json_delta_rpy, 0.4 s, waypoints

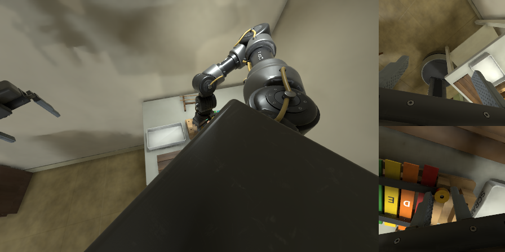R 294 -386 81, 0 0 -100, 11 99 0, 32. L 589 102 373, 0 0 -100, 0 -100 0, 110. Base. Head -49 57. Camera 96 -52 693, 36 -41 -84, -75 -66 0

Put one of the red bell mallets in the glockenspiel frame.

{"right": {"position": {"x": 0.2, "y": -0.3, "z": 2.6}, "rotation": {"roll": 0.0, "pitch": 0.0, "yaw": -0.3}, "grip": 0.35}, "left": {"position": {"x": -0.1, "y": -0.2, "z": 0.1}}, "base": {"forward": -0.1, "left": 0.0, "turn_left": 0.0}, "head": {"pan": 0.1, "tilt": 0.0}}
